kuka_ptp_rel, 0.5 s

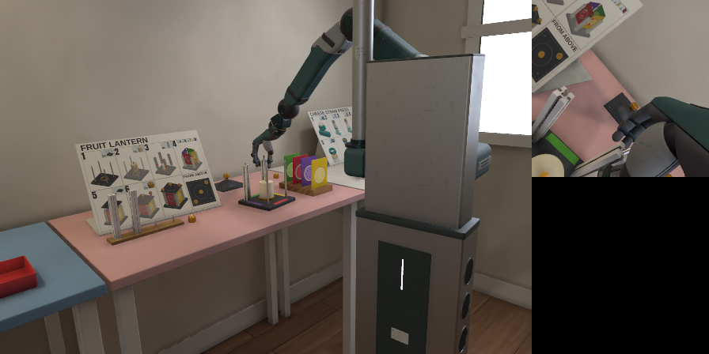R joints -92 42 97 3 -1, 25 630 130, 1 2 -100, -5 100 2, 35, tips 16 22 125, 21 72 126, 4 72 126. Torso joints 691. Base. Camera -1032 -374 437, 71 67 -24, 68 -74 -4

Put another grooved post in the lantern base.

PTP_REL {A1 -0.78, A2 -5.27, A3 -2.23, A4 8.19, A5 0.85}
GRIP(34.6)
SET_index({index_x 0.0, index_y -1.4, index_z 0.0})
SET_middle({middle_x 0.0, middle_y -0.7, middle_z -1.0})
